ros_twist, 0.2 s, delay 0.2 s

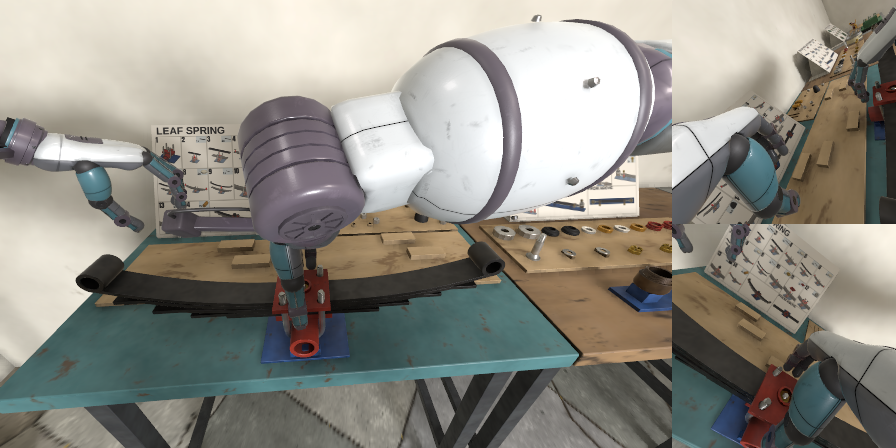R 572 28 105, 0 -1 -100, 100 1 0, 98, tips 21 -2 153, 29 117 155, 6 116 155. L 718 298 169, 17 -20 -97, -63 73 -26, 57, tips 21 -19 153, 30 -97 155, 6 -96 155. Base. Head -4 31. Camera 269 -6 397, 85 -6 -52, -7 -100 0

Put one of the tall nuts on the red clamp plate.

right_twist: {linear: {x: -0.005, y: 0.000, z: 0.015}, angular: {x: 0.00, y: 0.00, z: 0.00}}
right_gripper: {position: 0.099}
right_thumb: {thumb_x: 0.000, thumb_y: 0.000, thumb_z: 0.000}
right_index: {index_x: 0.000, index_y: 0.000, index_z: 0.000}
right_middle: {middle_x: 0.000, middle_y: 0.000, middle_z: 0.000}
left_twist: {linear: {x: 0.000, y: 0.000, z: 0.000}, angular: {x: 0.00, y: 0.00, z: 0.00}}
left_gripper: {position: 0.057}
left_thumb: {thumb_x: 0.000, thumb_y: 0.000, thumb_z: 0.000}
left_index: {index_x: 0.000, index_y: 0.000, index_z: 0.000}
left_middle: {middle_x: 0.000, middle_y: 0.000, middle_z: 0.000}
cmd_vel: {linear: {x: 0.000, y: 0.000}, angular: {z: 0.00}}
head: {pan: 0.00, tilt: 0.00}
